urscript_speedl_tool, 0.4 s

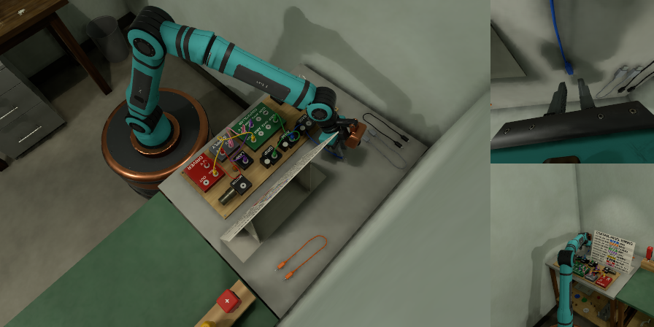R 273 978 506, 42 87 -27, 53 0 85, 22. Camera 1019, -6 90 43, 100 7 0

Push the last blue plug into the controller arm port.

speedl(in_tool([0.017, -0.002, 0.024, -0.03, 0.00, -0.01]), a=5)
rq_move(204)
